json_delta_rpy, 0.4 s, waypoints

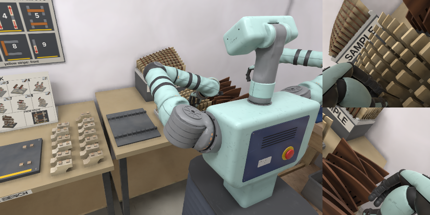R 447 -419 209, 0 0 -100, 100 0 0, 14, tips 12 26 104, 17 52 105, 3 52 105. L 466 -69 96, 7 3 -100, -99 -9 -7, 1, tips 12 -31 105, 18 -45 106, 3 -46 106. Base. Camera -317 493 658, 77 -36 -52, -40 -91 4

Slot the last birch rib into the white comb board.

{"right": {"position": {"x": 0.0, "y": -0.1, "z": 0.0}, "grip": 0.16, "thumb": {"thumb_x": 0.2, "thumb_y": 0.8, "thumb_z": -0.1}, "index": {"index_x": 0.0, "index_y": -0.3, "index_z": 0.0}, "middle": {"middle_x": 0.0, "middle_y": -0.5, "middle_z": 0.9}}, "left": {"position": {"x": 0.3, "y": -1.5, "z": -1.6}, "rotation": {"roll": 0.5, "pitch": 0.2, "yaw": 0.0}, "grip": 0.00, "thumb": {"thumb_x": 1.0, "thumb_y": -7.4, "thumb_z": -2.5}, "index": {"index_x": -0.9, "index_y": 4.7, "index_z": -1.6}, "middle": {"middle_x": 0.1, "middle_y": 2.6, "middle_z": -1.2}}, "base": {"forward": 0.0, "left": -0.5, "turn_left": 0.0}}
